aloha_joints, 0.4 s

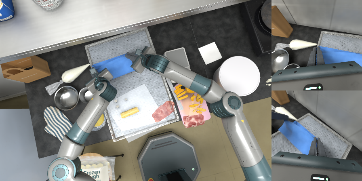R joints 82 2 -77 53 -113 52 13, 881 128 86, 53 44 -72, 63 -77 -1, 4. L joints 91 39 -97 85 48 -72 -100, 848 338 87, 63 29 -73, 42 -91 0, 4. Torso joints 655. Camera 588 154 965, 10 -2 -99, -25 -97 -1
[1.591, 0.673, -1.690, 1.480, 0.840, -1.264, -1.742, 0.03, 1.427, 0.034, -1.345, 0.924, -1.966, 0.903, 0.224, 0.03, 0.655]

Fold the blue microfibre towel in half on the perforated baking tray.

[1.543, 0.597, -1.720, 1.322, 0.818, -1.201, -1.717, 0.03, 1.374, -0.054, -1.295, 0.660, -1.845, 0.794, -0.101, 0.03, 0.655]
